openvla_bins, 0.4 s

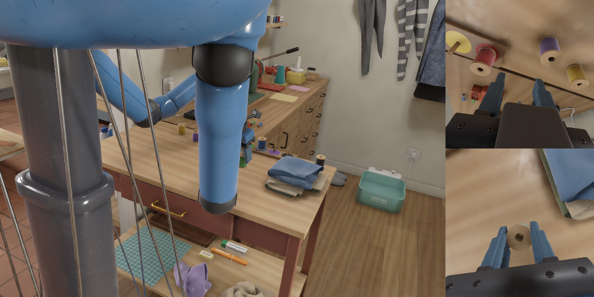R 71 28 1179, 18 74 65, 76 32 -57, 34. L -61 -123 1458, 3 69 72, -97 -16 19, 46. Base. Camera 1419, 7 -91 -42

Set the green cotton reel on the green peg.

129 92 183 127 122 125 75 95 123 137 129 116 122 125 128 128 128
